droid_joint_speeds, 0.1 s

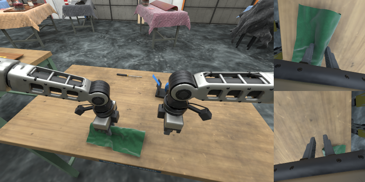R joints 83 36 -95 119 80 -85 1, 351 -98 931, 0 0 -100, -99 13 0, 21. L joints 93 36 -117 114 82 -65 -18, 369 127 877, 0 -1 -100, 99 -12 0, 30. Torso joints 448. Base. Camera 123 4 1327, 73 3 -68, 5 -100 0

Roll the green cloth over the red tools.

[0.00, 0.00, 0.00, 0.00, 0.00, 0.00, 0.00, 0.80, 0.00, 0.00, 0.00, 0.00, 0.00, 0.00, 0.00, 0.77, 0.000, 0.000, 0.000, 0.00]
